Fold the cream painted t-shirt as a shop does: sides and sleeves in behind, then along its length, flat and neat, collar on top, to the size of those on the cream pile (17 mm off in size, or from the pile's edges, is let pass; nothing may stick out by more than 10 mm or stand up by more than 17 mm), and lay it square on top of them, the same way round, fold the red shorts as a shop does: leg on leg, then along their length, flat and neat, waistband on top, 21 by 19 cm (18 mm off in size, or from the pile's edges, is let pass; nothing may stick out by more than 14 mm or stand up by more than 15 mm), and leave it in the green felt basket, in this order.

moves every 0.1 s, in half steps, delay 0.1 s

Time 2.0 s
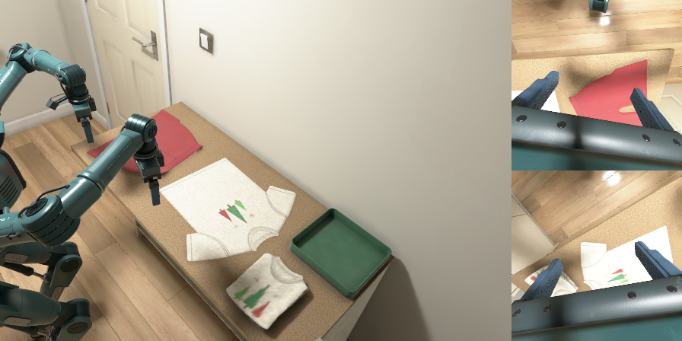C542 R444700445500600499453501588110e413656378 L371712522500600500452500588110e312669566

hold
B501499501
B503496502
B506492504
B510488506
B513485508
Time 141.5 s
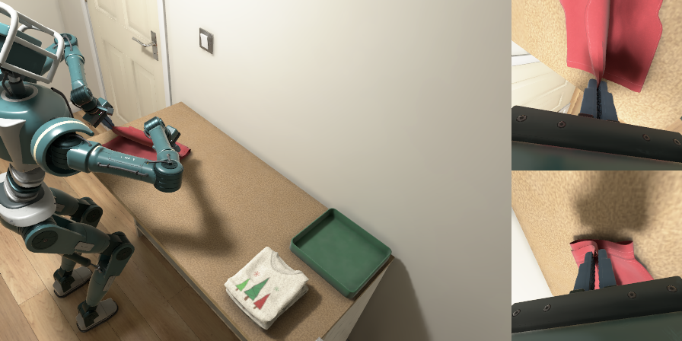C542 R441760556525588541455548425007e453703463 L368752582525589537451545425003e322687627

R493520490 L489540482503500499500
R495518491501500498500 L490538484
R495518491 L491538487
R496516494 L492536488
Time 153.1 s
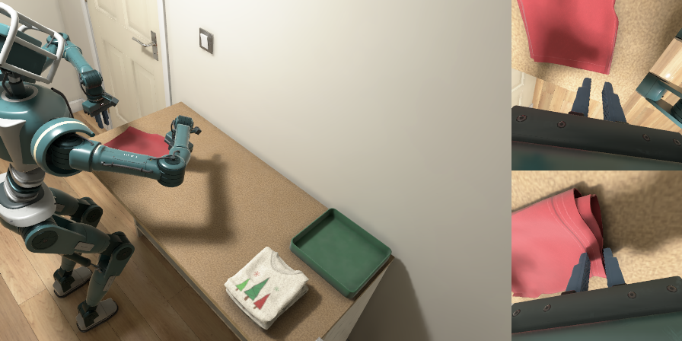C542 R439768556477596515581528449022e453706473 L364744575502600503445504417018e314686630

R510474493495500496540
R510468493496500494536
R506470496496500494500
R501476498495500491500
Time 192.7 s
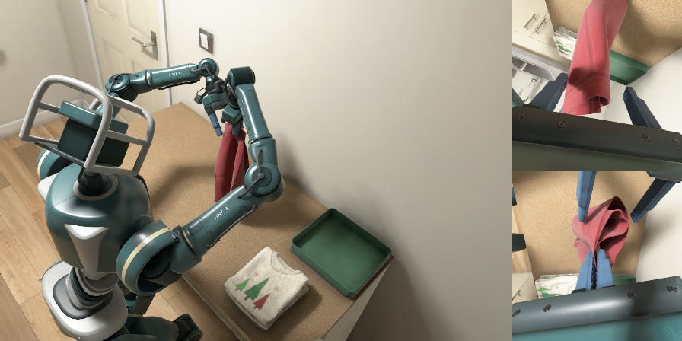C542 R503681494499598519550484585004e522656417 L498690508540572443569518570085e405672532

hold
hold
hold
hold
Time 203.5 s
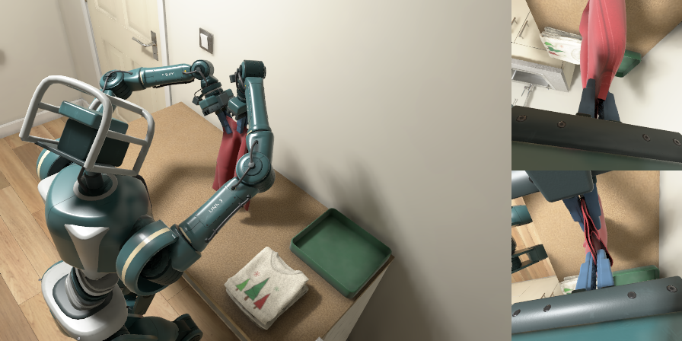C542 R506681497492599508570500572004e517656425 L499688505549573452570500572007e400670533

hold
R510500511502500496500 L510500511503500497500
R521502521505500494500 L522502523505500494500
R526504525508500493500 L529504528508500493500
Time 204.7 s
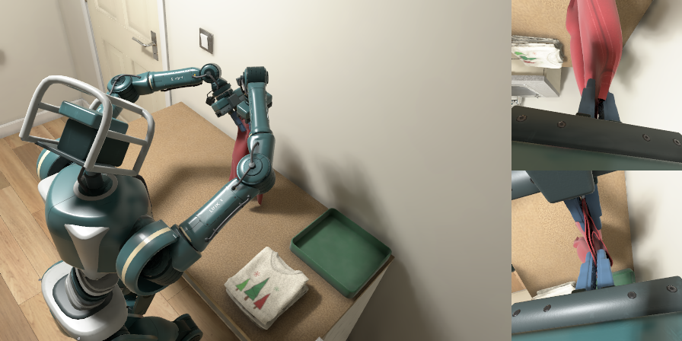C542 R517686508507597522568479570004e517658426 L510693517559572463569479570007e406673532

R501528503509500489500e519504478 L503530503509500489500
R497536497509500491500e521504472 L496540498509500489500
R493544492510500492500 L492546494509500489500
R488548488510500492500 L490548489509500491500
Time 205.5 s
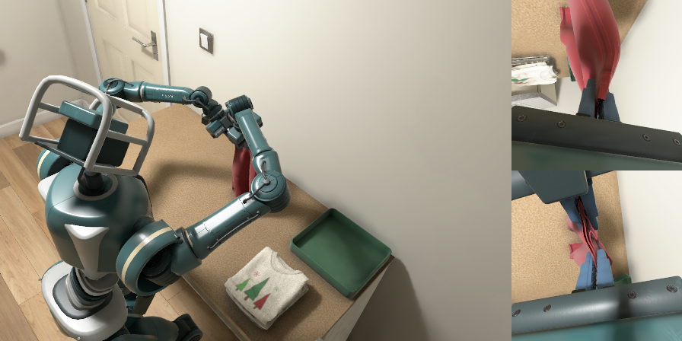C542 R514703505519592534564462566004e527663415 L507710514568568472565463567007e396679536

R471528472 L468530468
R468526468 L467526467
R467528467 L465526466
R468526468 L467526467
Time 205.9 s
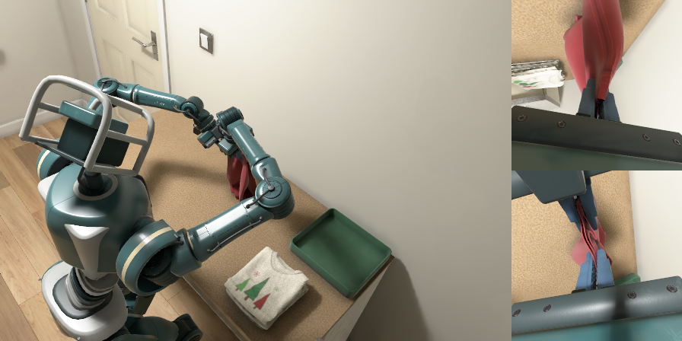C542 R507709498518592535564462566004e529664412 L500716507568568472565463567007e391680537

R468526468 L468526468
R472526470497502501500 L469526471499500502500
R471526472497502503500 L471526472498500504500
R473526472496500505500 L473526472496502505500
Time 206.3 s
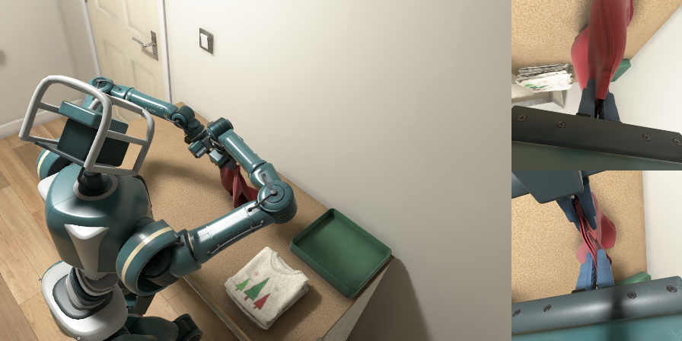C542 R500715491518592533565463566004e531665409 L494722500567568472565464567007e386680538

R473526472496498505500 L473526472496502505500
R474526475496500505500 L474526475496500505500
R476524476496500505500 L476522476496500505500
R478522477496500505500 L478522477496500505500
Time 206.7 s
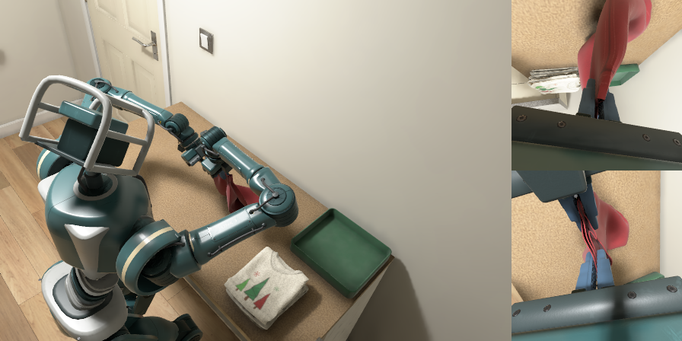C542 R494721485515594531566468568004e532667408 L488728494565569469566468568007e383681538

R479520479496500505500 L478522477496500505500
R479520479494500504500e499500502 L479520479497500503500
R480520480e499500502 L480518480497500503500
R482518481497500503500e500502500 L481516483497500503500
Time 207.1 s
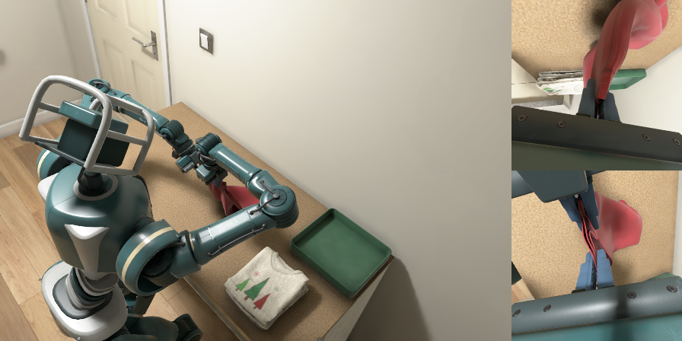C542 R489726480512595527567472569004e532668408 L483733489563570467567472569007e381683538

R485516484 L483514484497500503500
R491508491 L490510489
R497502497499500502500
hold
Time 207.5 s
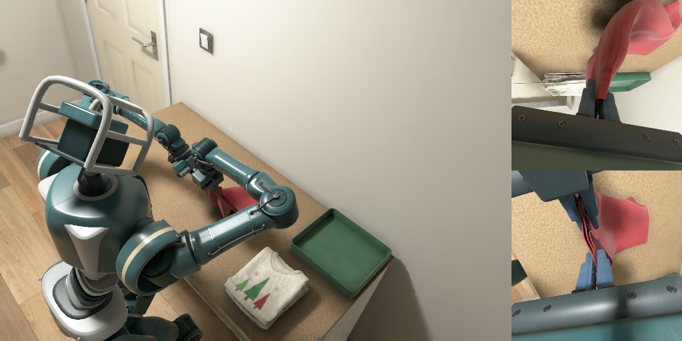C542 R487728478511596526567474569004e532668408 L480735487562570466567474569007e380684538

R500500500
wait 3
B499500500
B490500500
B475500499
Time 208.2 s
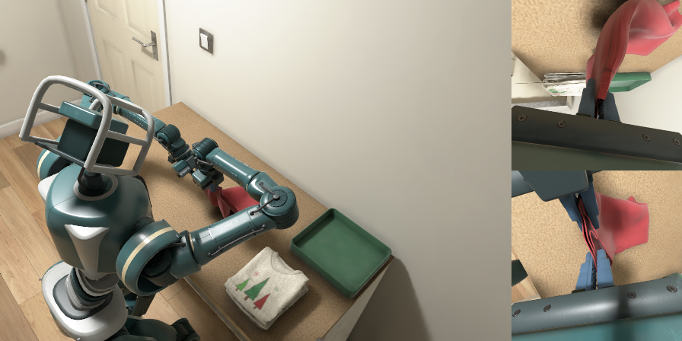C542 R487728478510596526568474569004e532668408 L480735487562570466567474569007e380684538

B461500499
B452500499
B452500498
B459500498
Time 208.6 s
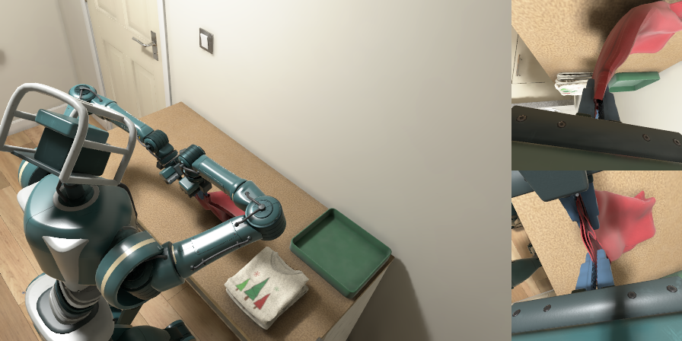C542 R477728467510596526568474569004e522668397 L470735476562570466568474569007e370684527

B475500499
hold
hold
hold
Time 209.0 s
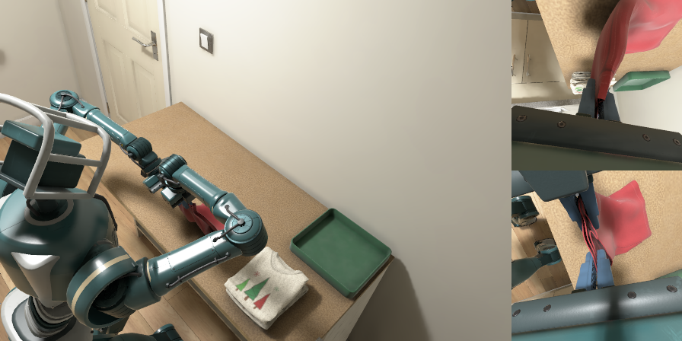C542 R468728457511596526568474569004e513668388 L462735466562570466568474569007e362684519

hold
hold
hold
R495508496502500496500 L497508497502500496500
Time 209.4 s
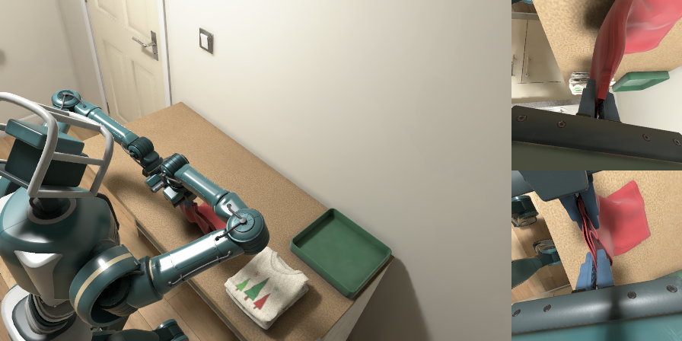C542 R469728458510596526568474569004e514668388 L462735467562570466568474569007e362684519

R489516491502500495500 L493516492502500495500
R488520488503502493500 L488522488503502493500
R487524485504502491500 L488526488503502493500
R485528484504502491500 L487528485504500491500
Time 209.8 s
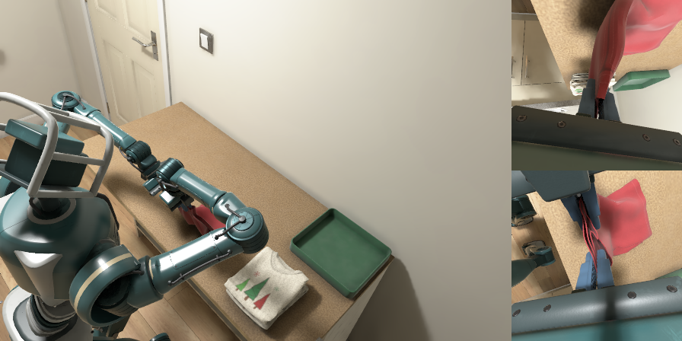C542 R467731456514595527567471568004e513668389 L461738466564569466567470568007e361685519

R483528484502502490500 L485528484503500488500e484548502
R483530484503502488500 L486530483503502488500
R481532483506500487500 L485532484505502489500e474590495
R482532481505500489500 L485532484505502489500e472590489
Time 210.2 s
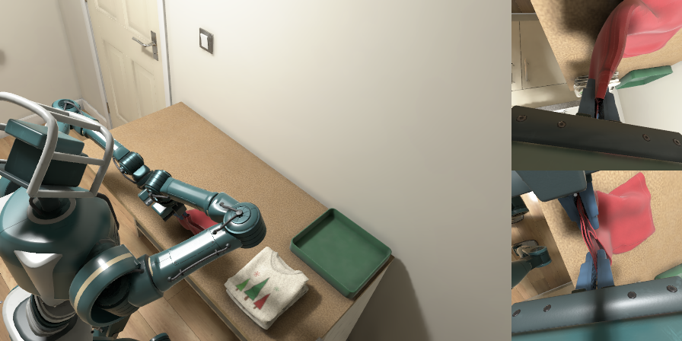C542 R464737453522593530565464566004e511669394 L458744462569565468565463566007e358695520

R480532480504502491500 L483534484505500489500e473572488
R480532480504502491500 L484532482504500491500e475560487
R481532483504502491500 L484532482504502491500e476552485
R483532484504502491500 L483530484504502491500e477544483
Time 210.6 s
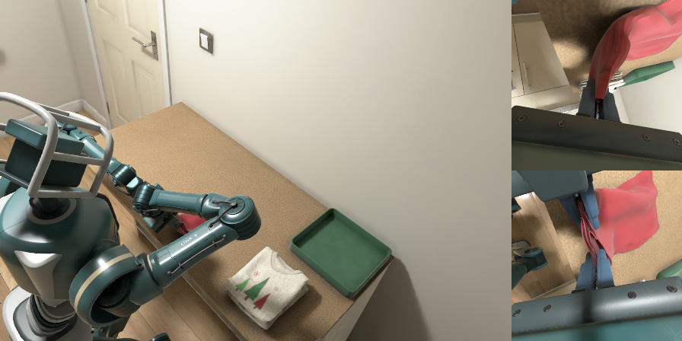C542 R459744448529590533563456564004e508670400 L455752458574560470563456564007e353712517

R483530484504502491500 L485528484503502493500e476546480
R483526484503502493500 L487528485503500493500e477546479
R485526484503502493500 L487526485503500493500e477542479
R488522488502500495500 L489522486503502493500e478534481
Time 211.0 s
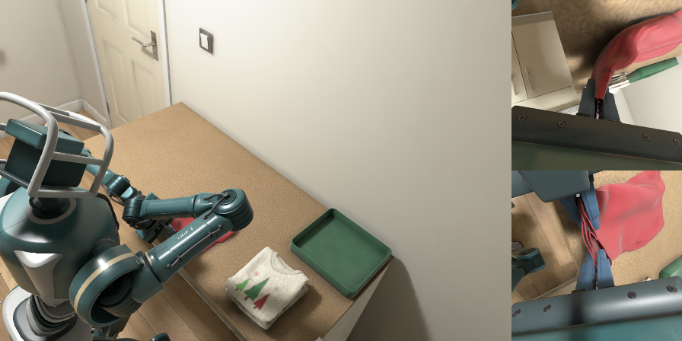C542 R456751445535587535561450562004e504673409 L451758455577557471561450562007e347722513

R490518489502500495500 L492518490502502495500e481526483
R493510492 L495510496
hold
hold
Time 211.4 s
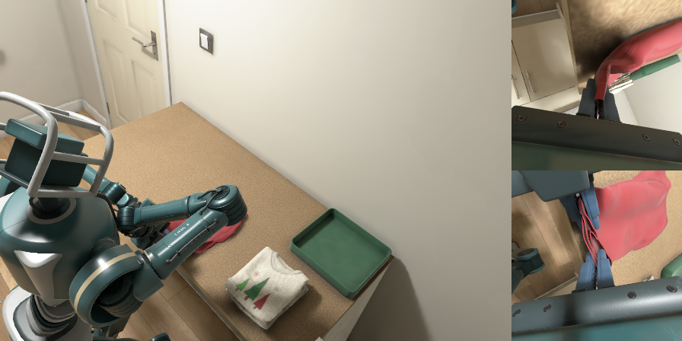C542 R453755442538585537559447561004e500676414 L449762453579555471559447561007e344727510

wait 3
R502500501
R502502501
hold
hold
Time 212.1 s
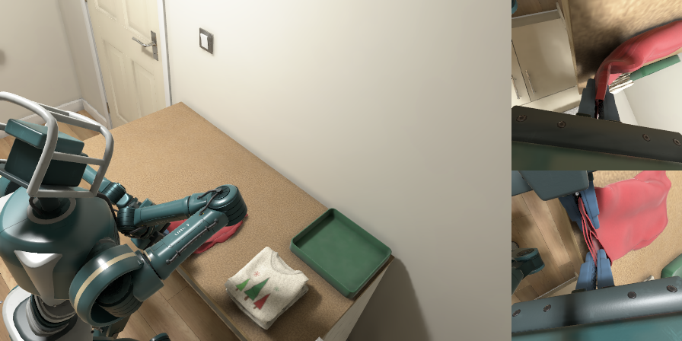C542 R454755442538585537559447561004e500676414 L449762453578555471559447561007e344727510

hold
R500500500500500500512
hold
hold
hold
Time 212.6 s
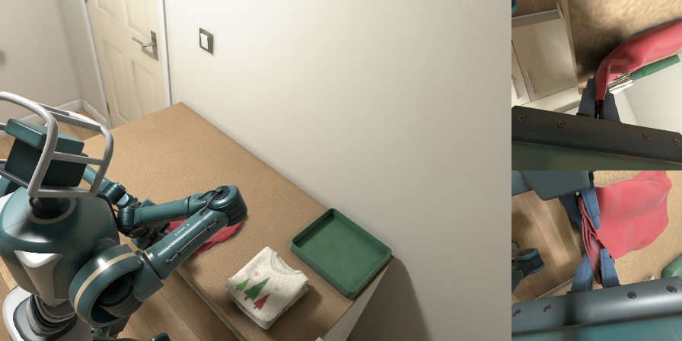C542 R454755442538585537559447561016e500676414 L449762453578555471559447561007e344727510

hold
hold
R492476494495500506500
R486452487488500512500
R489446486484502515500
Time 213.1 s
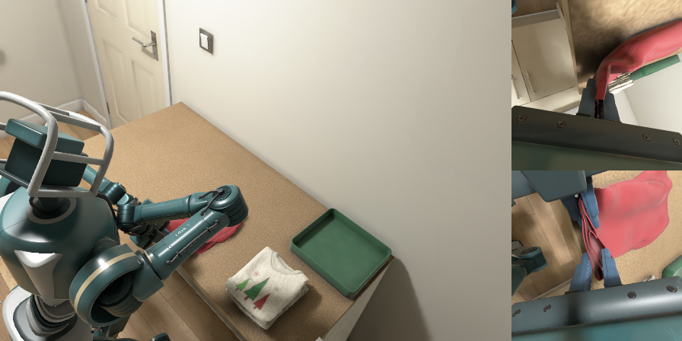C542 R452751442535587534561451562016e501675413 L449762453578555471559447561007e344727510

R494450489486504516500
R508454497494512517500
R516460503500518515500
R514476504502512510500
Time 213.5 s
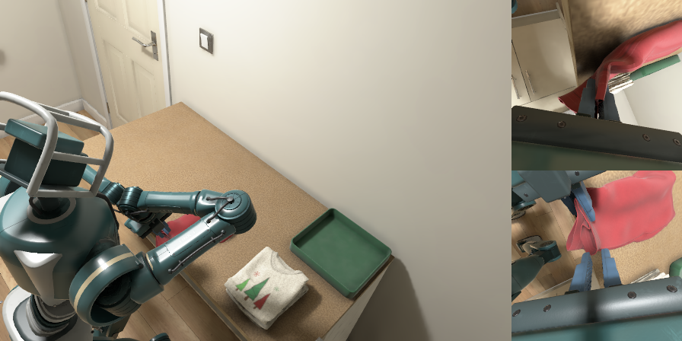C542 R453741440526593526570463561016e506670404 L449762453579555471559447561007e344727510

R505492502501504503500
hold
R499500502
hold
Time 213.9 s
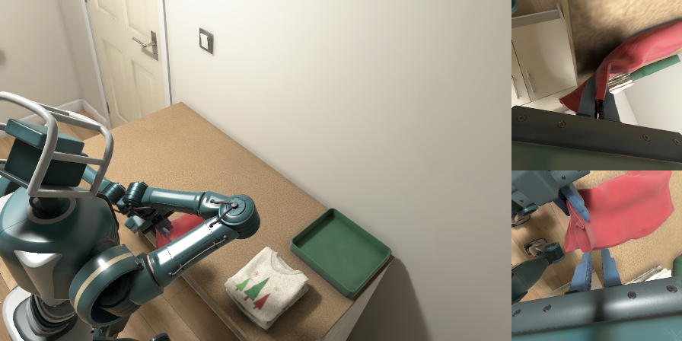C542 R454739440525594525573465559016e508669400 L449762453578555471559447561007e344727510

hold
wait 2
R522484510501512507524
R546470519502522514500
R559468525504526520500e531502431 L501500498
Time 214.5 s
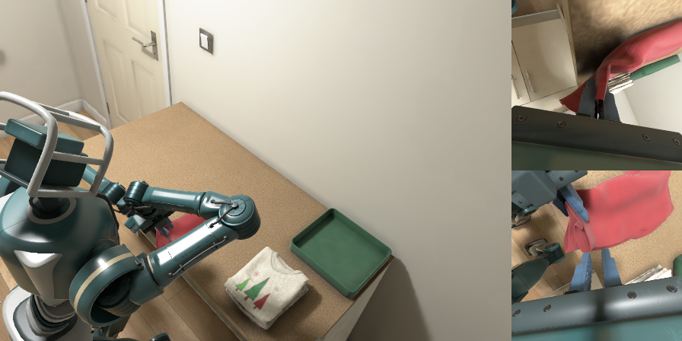C542 R456737441524594525576466556020e510669398 L449762453579555471559447561007e344727510

R561476530504528520500
R558488531503530517500
R558498531502534514500
R556504532501534512500
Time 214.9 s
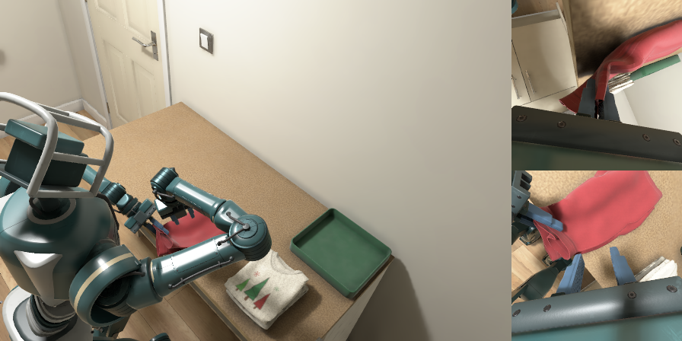C542 R470732448515596523591478534040e517672384 L449762453579555471559447561007e344727510

R552506535501534512500
R553510537501536512500
R554514540500536509500
R554518542500536509500
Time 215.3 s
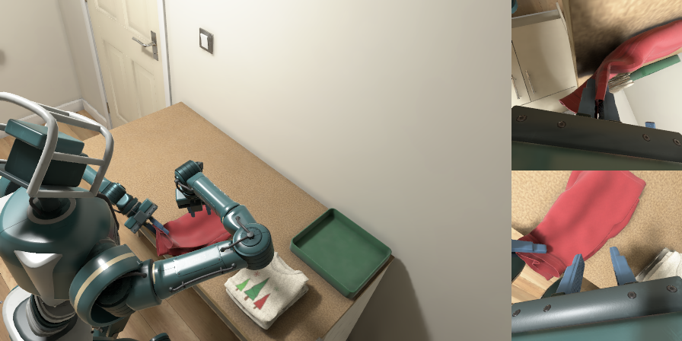C542 R480734455512597520598485512040e518675383 L449762453578555471559447561007e344727510

R551520543502536510500
R551522543501536512500
R549524542502534510500
R546528543502534510500
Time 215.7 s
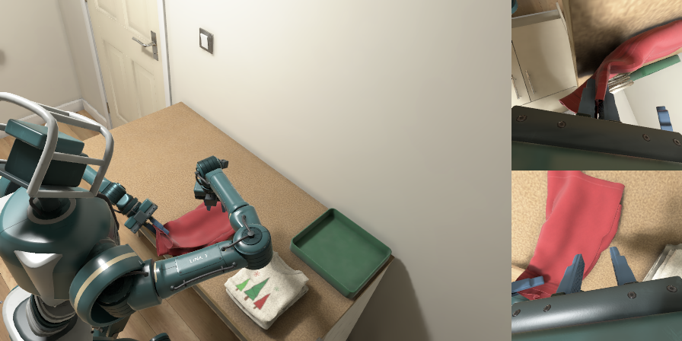C542 R492738465509598517599493485040e517680387 L449762453578555471559447561007e344727510

R545528542500532509500e492514527
R543528541500532509500
R539528540500530509500
R536534536500524509500
